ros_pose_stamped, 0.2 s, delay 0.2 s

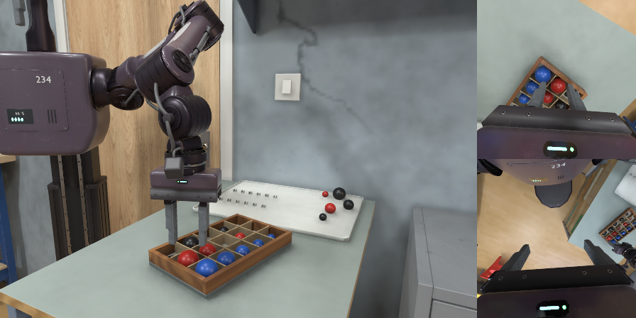R 307 16 470, 0 0 -100, 0 100 0, 110. L 516 411 84, 0 0 -100, -23 -97 0, 42. Base. Camera 1054 442 336, -97 10 -21, 10 99 1
right_pose: {position: {x: 0.3074, y: 0.0161, z: 0.4698}, orientation: {x: 0.000, y: -1.000, z: 0.000, w: 0.002}}
right_gripper: {position: 0.1100}
left_pose: {position: {x: 0.5163, y: 0.4113, z: 0.0841}, orientation: {x: 0.993, y: -0.115, z: -0.001, w: 0.002}}
left_gripper: {position: 0.0419}
base: {forward: 0.0000, left: 0.0000, turn_left: 0.000}

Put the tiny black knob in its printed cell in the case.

right_pose: {position: {x: 0.3070, y: 0.0166, z: 0.4699}, orientation: {x: 0.000, y: -1.000, z: 0.000, w: 0.002}}
left_pose: {position: {x: 0.4752, y: 0.4687, z: 0.0849}, orientation: {x: 0.996, y: -0.091, z: -0.001, w: 0.003}}
left_gripper: {position: 0.0319}
